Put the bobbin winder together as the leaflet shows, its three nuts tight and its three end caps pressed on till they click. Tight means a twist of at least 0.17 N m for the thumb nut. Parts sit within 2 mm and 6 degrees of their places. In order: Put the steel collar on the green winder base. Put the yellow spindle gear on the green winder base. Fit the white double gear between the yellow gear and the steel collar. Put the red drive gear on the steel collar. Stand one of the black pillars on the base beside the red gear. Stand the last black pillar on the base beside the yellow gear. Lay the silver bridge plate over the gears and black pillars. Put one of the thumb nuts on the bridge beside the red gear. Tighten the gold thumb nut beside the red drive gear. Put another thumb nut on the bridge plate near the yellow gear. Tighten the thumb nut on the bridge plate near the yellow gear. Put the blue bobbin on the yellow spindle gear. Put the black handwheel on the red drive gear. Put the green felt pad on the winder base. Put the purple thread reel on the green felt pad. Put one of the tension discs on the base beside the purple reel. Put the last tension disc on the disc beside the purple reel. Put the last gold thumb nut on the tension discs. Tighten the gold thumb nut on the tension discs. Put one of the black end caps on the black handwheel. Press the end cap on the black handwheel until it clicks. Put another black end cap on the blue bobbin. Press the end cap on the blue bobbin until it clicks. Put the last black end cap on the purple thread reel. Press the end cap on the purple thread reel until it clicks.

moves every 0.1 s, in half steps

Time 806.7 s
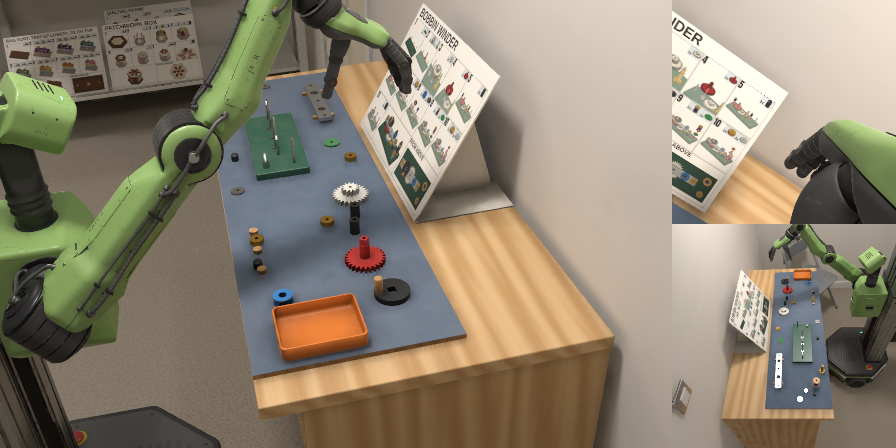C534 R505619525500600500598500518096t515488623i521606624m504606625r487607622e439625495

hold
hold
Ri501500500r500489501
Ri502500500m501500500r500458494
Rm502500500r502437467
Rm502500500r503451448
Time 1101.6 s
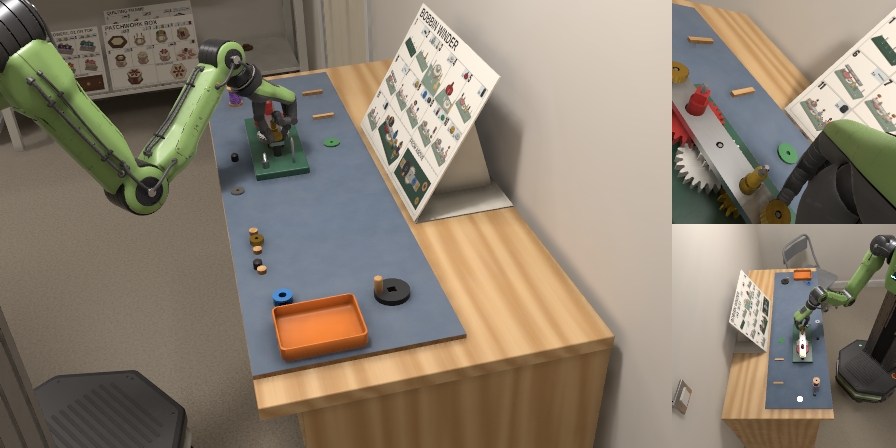C534 R460675602500600498582501557012t512527624i515564625m507544573r490541565e402666540

hold
R500500500
R500500500
hold
R500500500m499500501r500500501
Ri499500501m499500502
Ri499502501
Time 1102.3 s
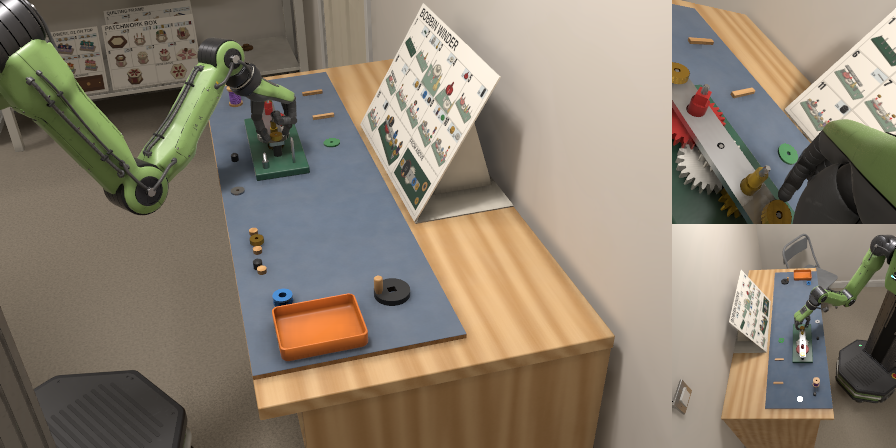C534 R460675602500600498583501556018t515524624i515569625m506544574r490541566e402666540

Rt500504500i499496500
Ri500494500
Ri500494500
Rt500503500i501494500
Ri501494500
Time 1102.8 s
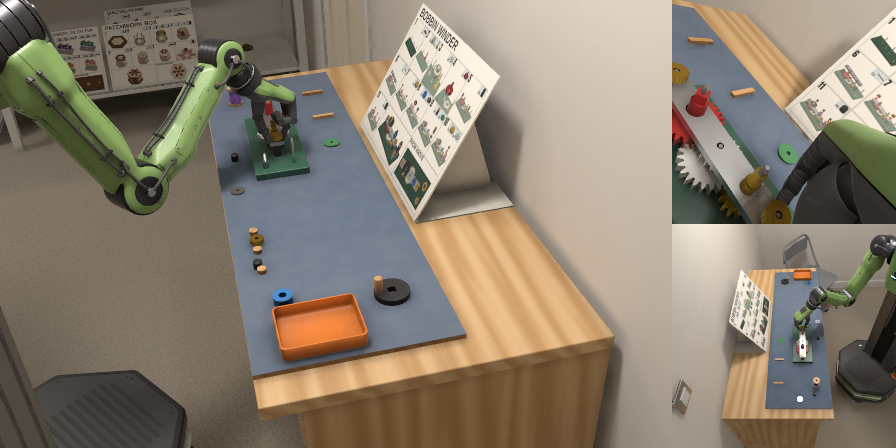C534 R460675602500600498583501556011t515528624i515563626m506544574r490541566e402666540

Rt500499500i500498499
Rt500504499i500493498m500500499
Rt501510497i502489496m500500497r500500497
Rt501514496i502485495
Rm500500497r500500497
Rm500500497r500500497
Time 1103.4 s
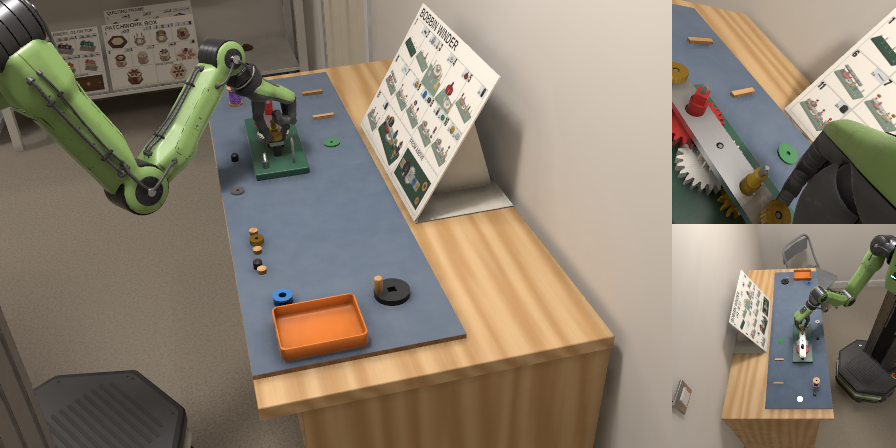C534 R460675602500600498583501556009t515529624i515562625m506544571r490541562e402666540

Rm500500497
Rm500500497r500500497
Rm500500497r500501497
hold
Rm500500497r500501498
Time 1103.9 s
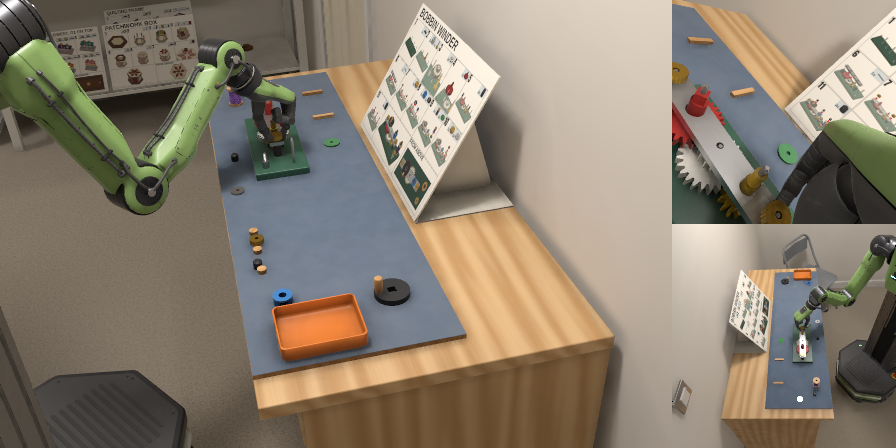C534 R460675602500600498583501556009t515529624i515562625m506544567r490542558e402666540

hold
Rm500500497r500501498
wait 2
Ri502488496m500500501r500500501
Rt500499499i500501499m500500502r500499502
Rt499495500i500505500m500500503r500499503
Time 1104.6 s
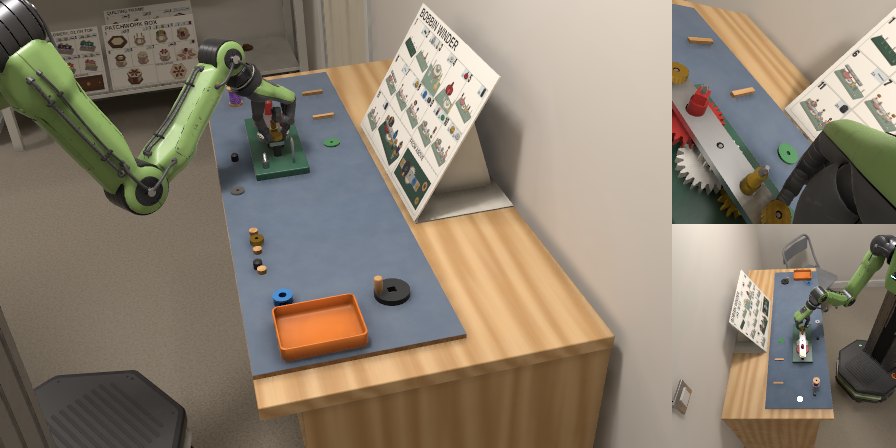C534 R460675602500600498583501556011t515528623i515563625m506544565r490542557e402666540

Rt496496500i504504500m500500503
Rt490500500i509500500m500500503r500500502
Rt487505500i513495500r500500502
Rt488507500i511493500m500500502
Rt496508500i504492499
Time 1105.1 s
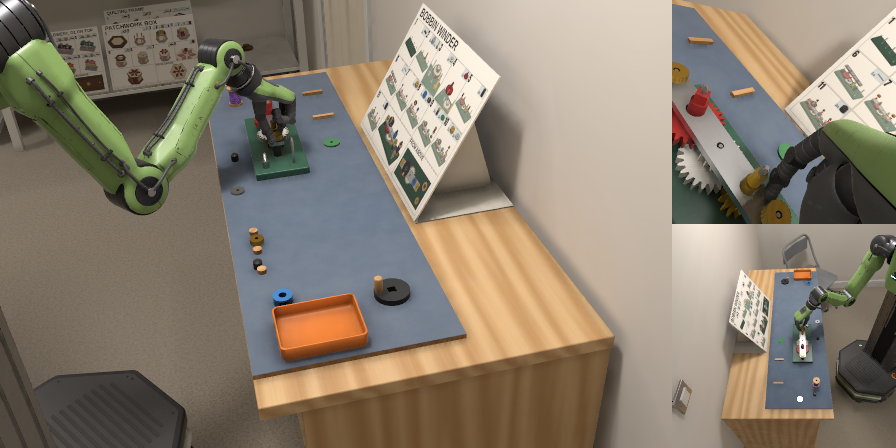C534 R460675602500600498583501556007t500531624i530560625m506544569r490542560e402666540

Rt505511500i497489498r500500501
Rt511514498i493486496m500500501
Rt513509499i493488496
hold
Rt512508498i494489495m500500501r500500501
Rt512509497i494488495
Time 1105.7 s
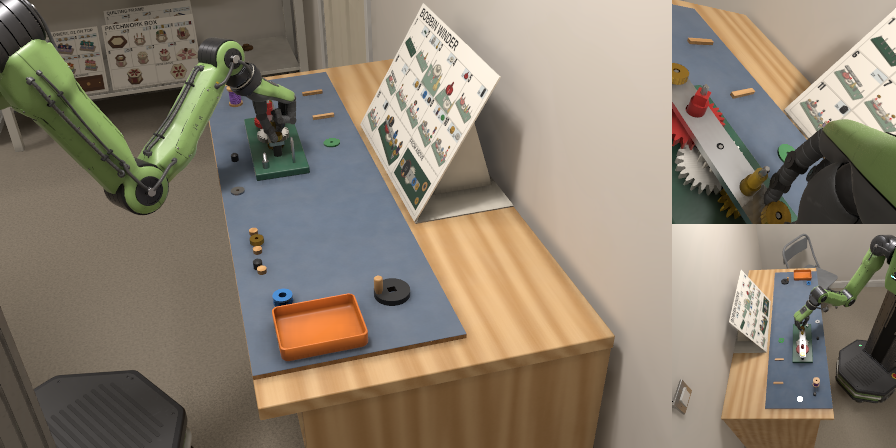C534 R460675602500600498582501557001t504534624i527557625m506544570r490542561e402666540

Rt513510497i494488495
Rt514511496i494488494
Rt515512496
Ri495487495
Rt515513496
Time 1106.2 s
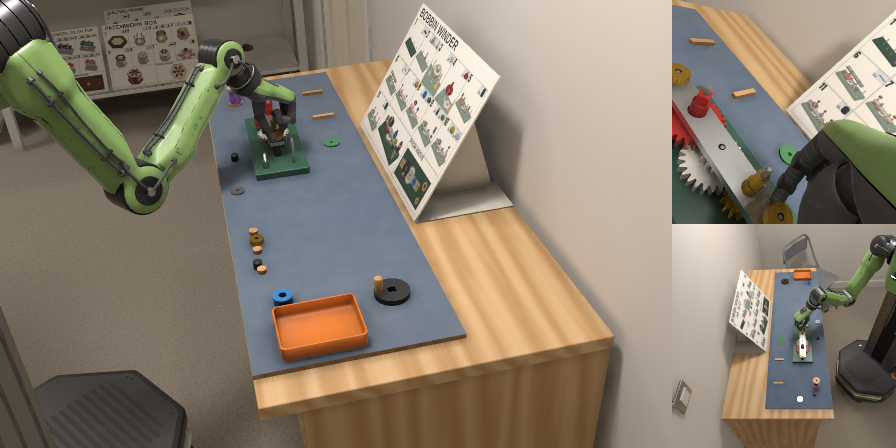C534 R460675603500600499582501557005t505532623i520560625m506544571r490542562e402666541

Rt510497501i495501500
Rt510495501i498503500
Rt508494501i499505500
Rt501497500i502503500
Rt493499500i507500500
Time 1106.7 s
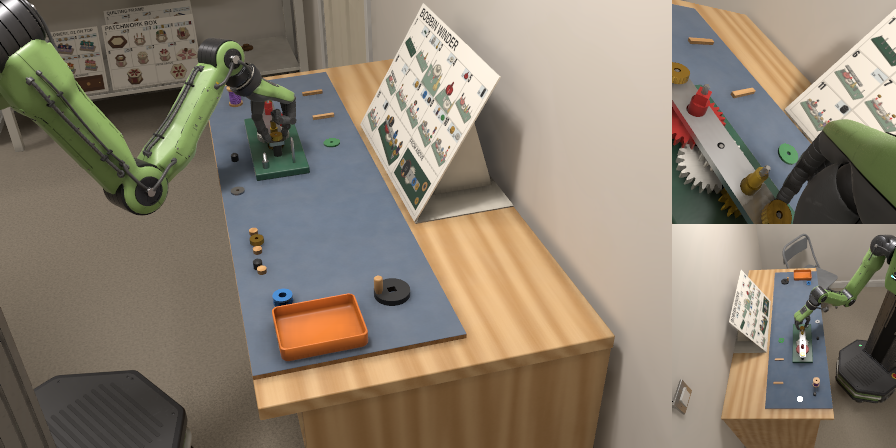C534 R460675602500600498582501557015t514525624i516566626m506544571r490542562e402666540

Rt488503500i512496500
Rt487507500i512494500
Rt493508500i507493499
Rt501510499i499491498
Rt509513498i494487496
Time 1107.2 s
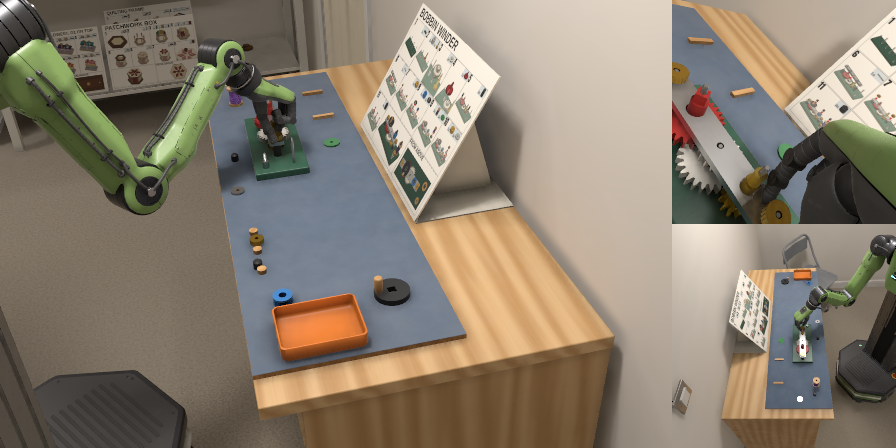C534 R460675602500600498583501556003t501534624i530558625m506544571r490542562e402666540

Rt511514497i492485495
Rt512508499i494488496
hold
Rt512509498i494488495
hold
Rt513510496i494488494
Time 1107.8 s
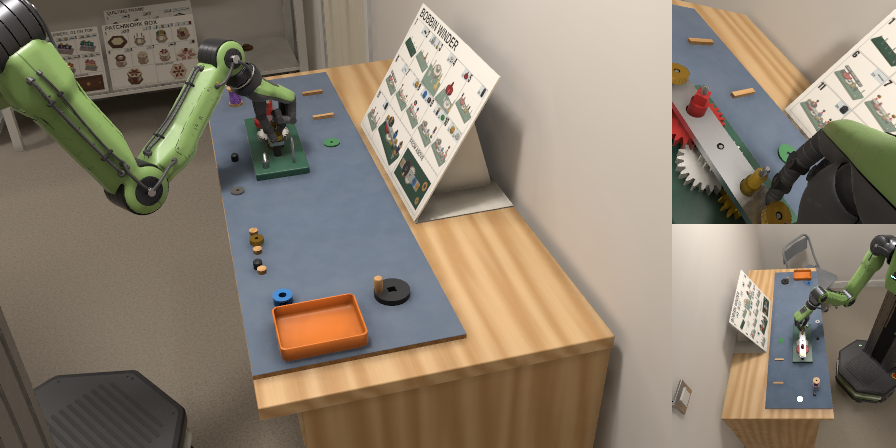C534 R460675602500600499582501557003t504534624i525558626m506544571r490542562e402666541

hold
Rt514512496i496487494
Ri496487495
hold
Rt509510497i498489496
Rt508501500i499498499
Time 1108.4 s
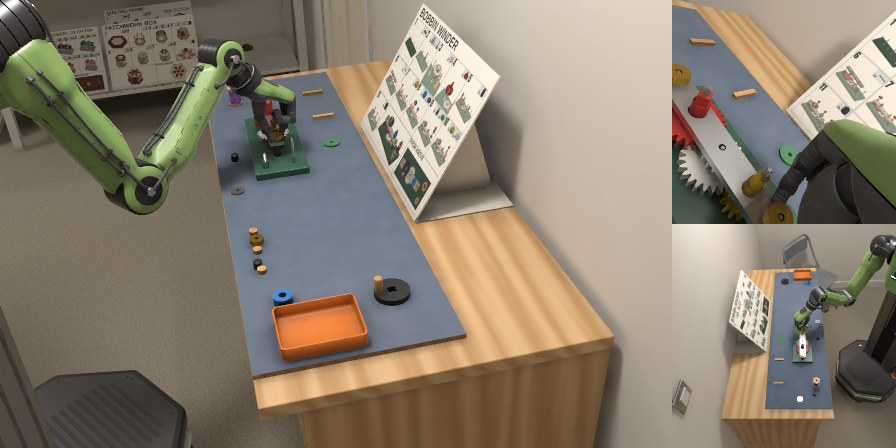C534 R460675603500600499582501557006t505531623i519560625m506544571r490542562e402666541

Rt506494501i499505500
Rt506494501i499505500
Rt505496501i499503500
Rt504498500i498501500
Ri497501500
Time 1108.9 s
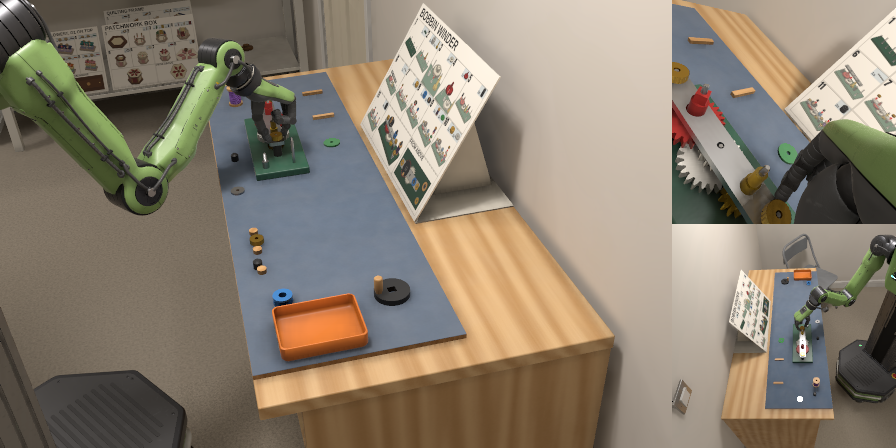C534 R460675602500600498582501557015t513525624i518566625m506544571r490542562e402666540

Rt499500500i501500500
Rt500501500i500501500m500500501r500500501
Rt501501501i498502500m500499503r500498504
Rm500499503
R498500501499496498500i499501500m500500502
R496500502492484493500m500500501
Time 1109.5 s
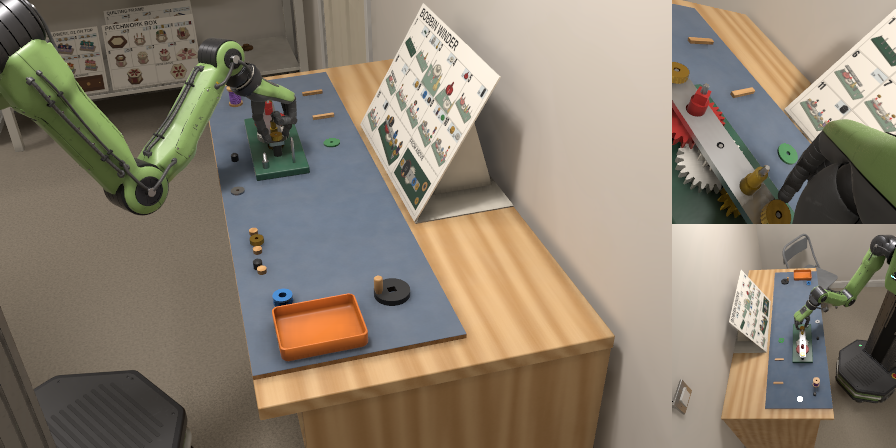C534 R460675602500600498582501557015t515525625i515568626m506543574r490540566e402666540

R497500503488472488500
R497500503487470486500
R497500503488474488500i499500500
hold
R498498501497496499500
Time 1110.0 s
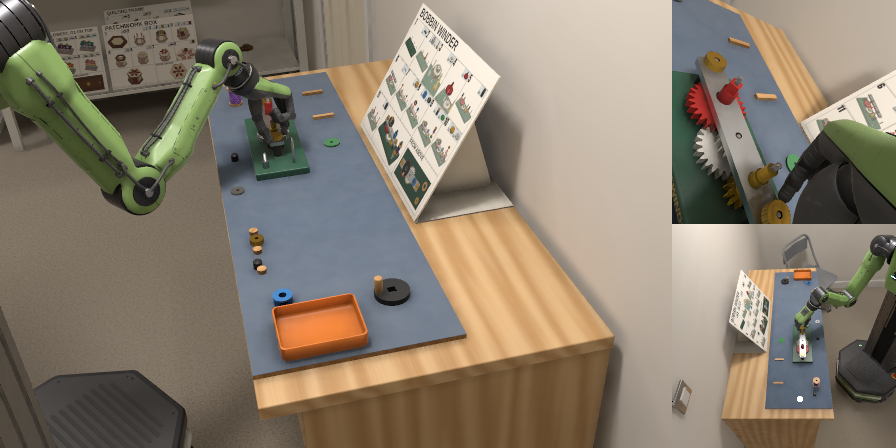C534 R460675602511599490568500573015t515526625i515568626m506543574r490540566e400667541

hold
R500500500
hold
hold
R500502500
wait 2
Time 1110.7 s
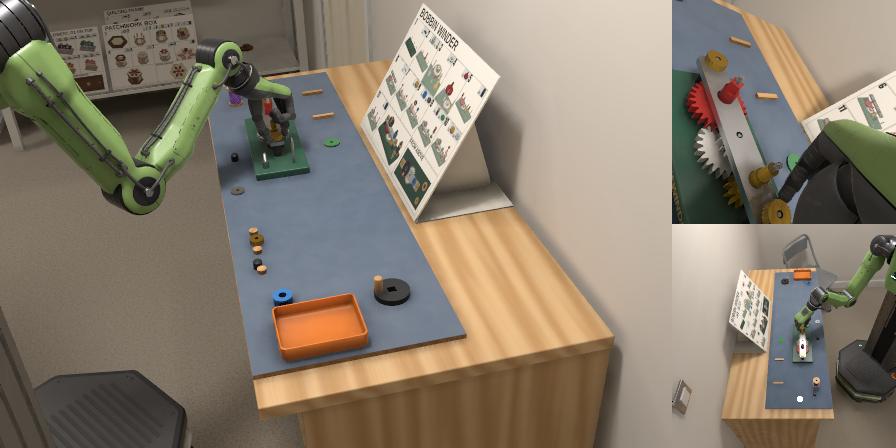C534 R460675602511599489568500573015t515526625i515568626m506543574r490540566e400667541

hold
Rt500506500i500494500
hold
Rt500506500i500494500
Rt501504499i501496499
Rt501509497i501491497m500500499r500501499
Rt501514496i502486496m500500497r500500497
Rt502516495i503485495
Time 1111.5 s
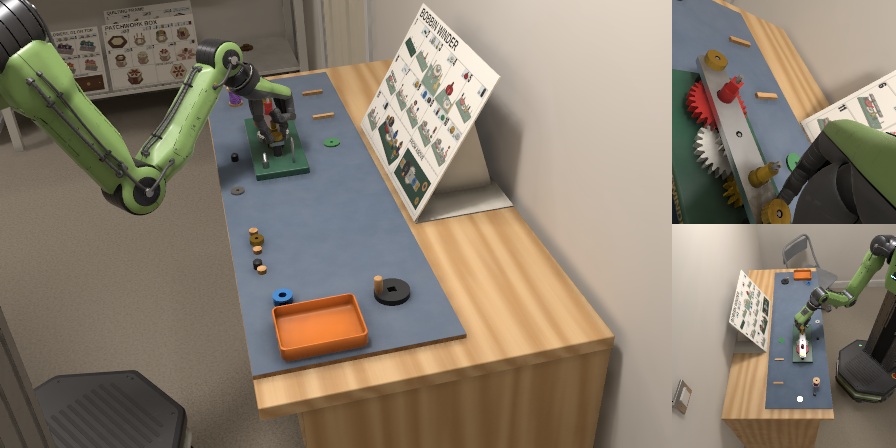C534 R460675602511599489568500573009t514530625i515564626m507544572r490540564e400667541

Rt502514496i502487496m500500497r500500497
Rt502512497i502489497m500500497r500500497
Rt502513496i502487496m500500497r500500497
Rt502511497i502489497m500500497r500500497
Rt502513496i502487496m500500497r500501497
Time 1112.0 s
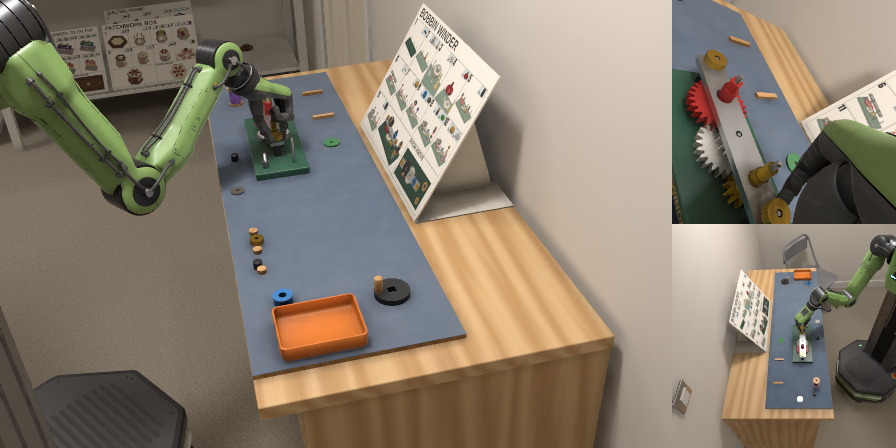C534 R460675602511599489568500573009t515530624i515564626m507544568r490540559e400667541

Rt502514496i502486495m500500497r500501497
Rt502515496i502485495m500500497
Rm500500497r500501498
Rm500501498
Rm500501498r500502499
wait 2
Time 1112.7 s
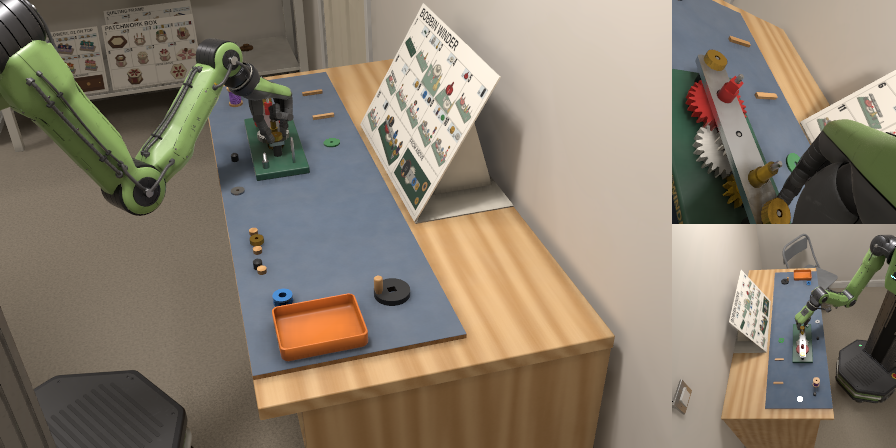C534 R460675602511599489568500573009t515530624i515564625m507545562r490543556e400667541

hold
Rt501510497i502490497m500500501r500500501
Rt500497500i500503500m500500502r500499502
Rt499495500i501505500m500500503r500499502
Rt494497500i505503500r500499502
Rt489501500i511499500m500500502r500500502
Rt486506500i513494500m500500502r500500502
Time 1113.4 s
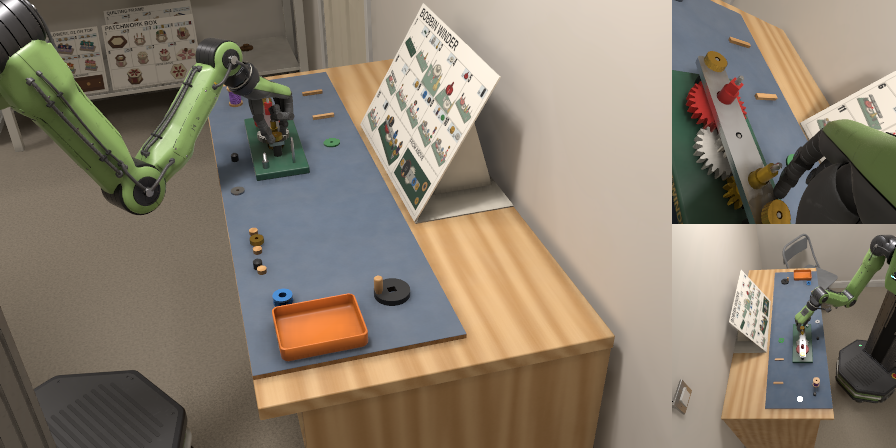C534 R460675602511599490568500573016t506527625i523570626m507545566r490542559e401667541

Rt490508500i510491499
R496502500t498509500i503486498m500500502r500500501
R490502502t507512499i496481496
Rt512514498i492477494r500500501
Rt512508499i492480495
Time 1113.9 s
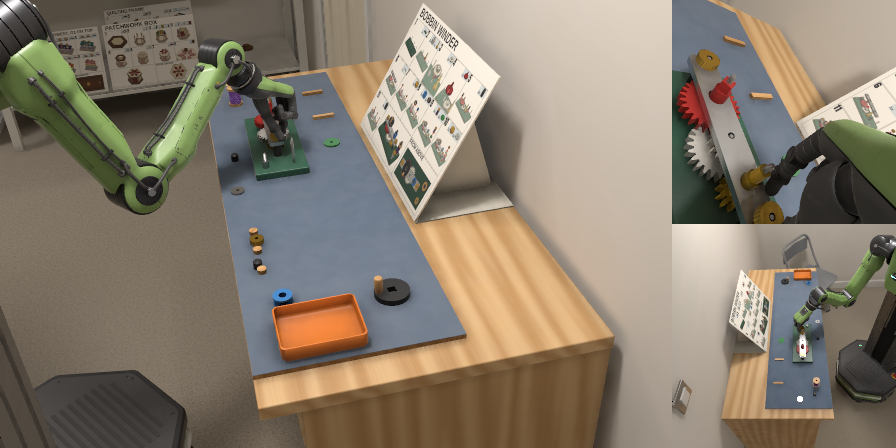C534 R461675602512599490569499573001t504540624i528567627m507545568r490542561e401666541

hold
Rt511505499
Rt510505498i495484494m500500501
Rt511505497i495483493
Rt512506497i495484493r500499501
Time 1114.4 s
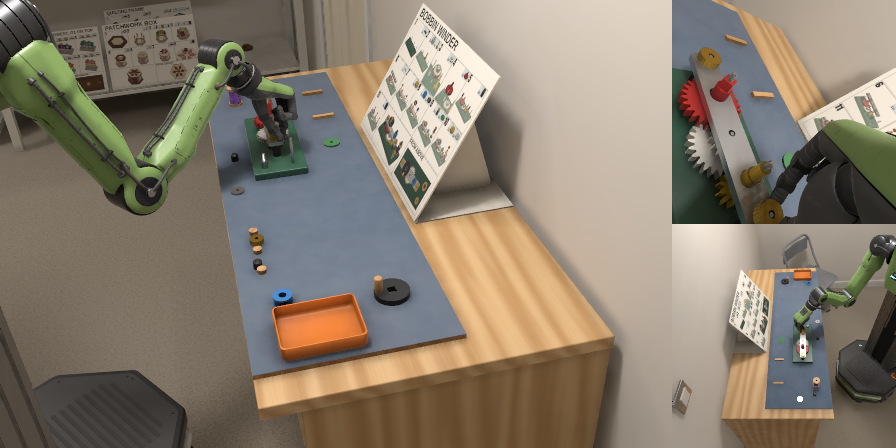C534 R461675602511599489568500573000t506539623i521560625m507545569r490542561e401666541

Rt512507497i497487495
Rt512507498i497488496
Rt512507498
Rt508490502i498506501
Rt508487502i499509501
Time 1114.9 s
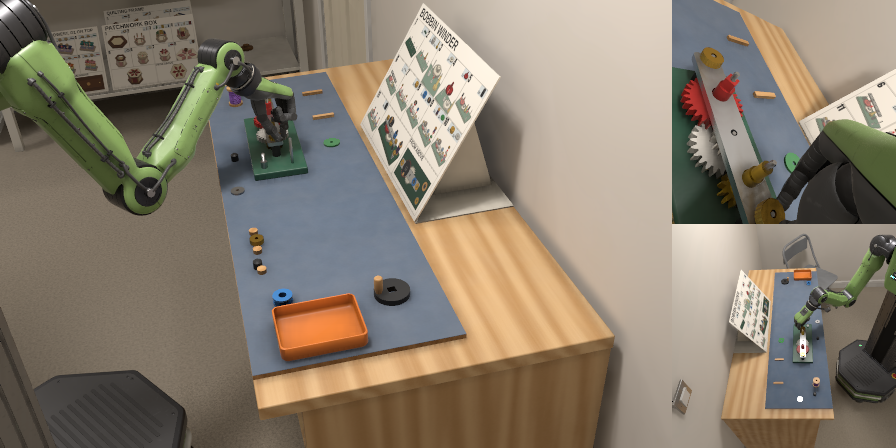C534 R460675602511599489568500573003t507535623i516560625m507545569r490541562e401666541

Rt507488502i499510501
Rt504494501i503506500
Rt493500500i508501500
Rt488505500i513496500
R501500497t487508500i512493500
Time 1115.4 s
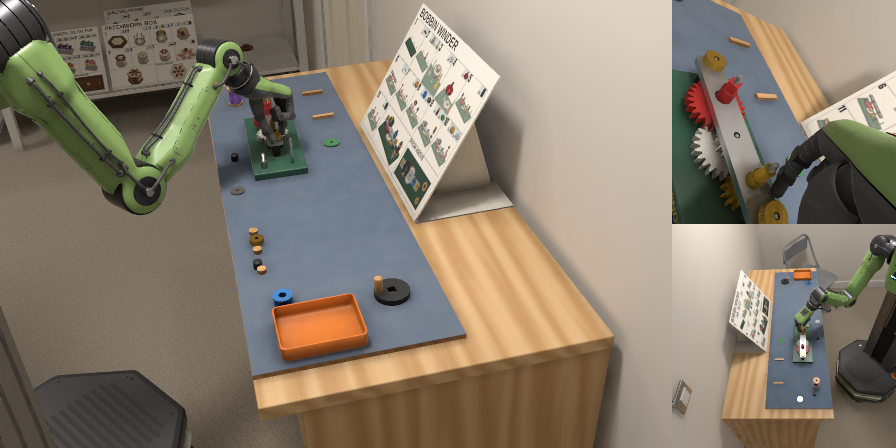C534 R460675602511599490568500573013t503528624i526569626m507545569r490541562e401666541

Rt494509500i506490499
R494502501t504511500i498485498
Rt511514499i493479495
R488502503t512513498i492478494
Rt510505499i493481494
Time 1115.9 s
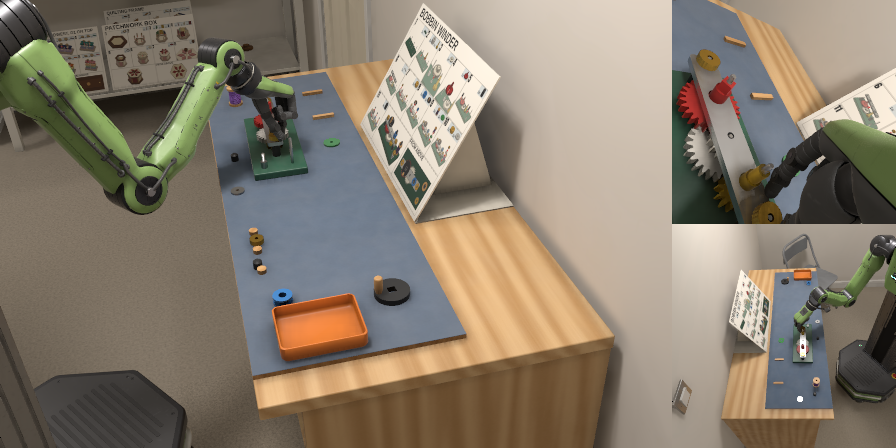C534 R461675602512599490569499573000t505543624i528564627m507545569r490541562e401666541

Rt510504499
Rt509500499i494485494
Rt509501499i494486494
Rt510501499
R487502501t511501499i497488495
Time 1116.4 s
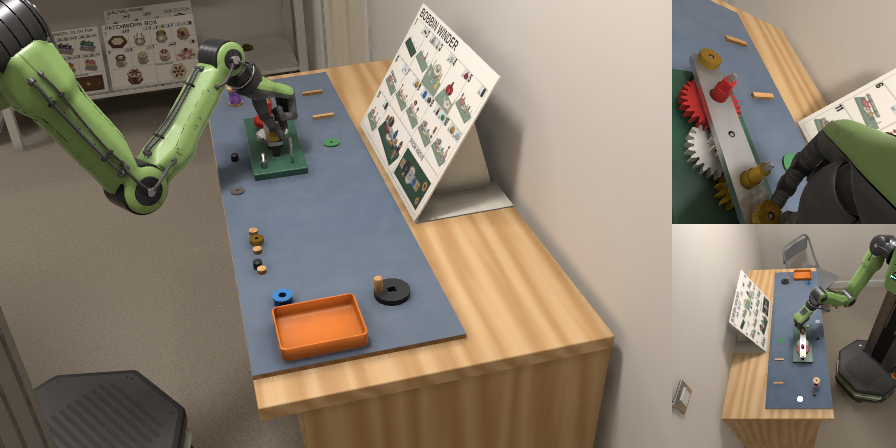C534 R461675602511599490568500573000t507545621i520557624m507545569r490541562e401666541

Ri497491497
Rt512501500
Rt512500500
Rt508493502i500496498
Rt507484504i499506500
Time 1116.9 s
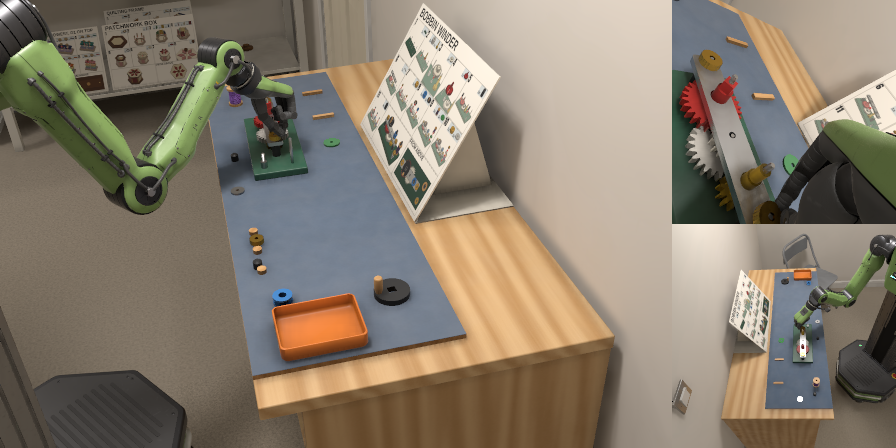C534 R461675602511599490568500573000t508546619i516557624m507545569r490541562e401666541

Rt507478505i499512501
hold
hold
R497510497
hold
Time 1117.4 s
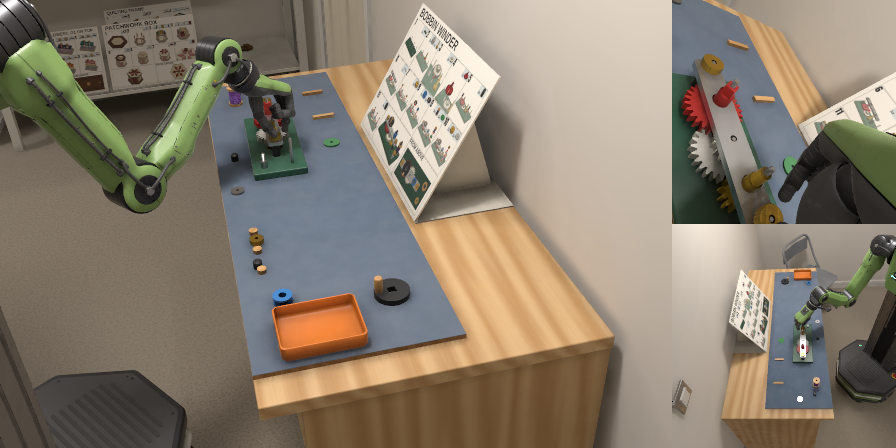C534 R460674603512599490568500574007t510534621i515569625m507545569r490541562e401666542

Rt500499500
Rt503494502m500499503r500499502
Rt505491503m499499504r500499504
Rt505489504m499499504
R500502500500500500500t506487504
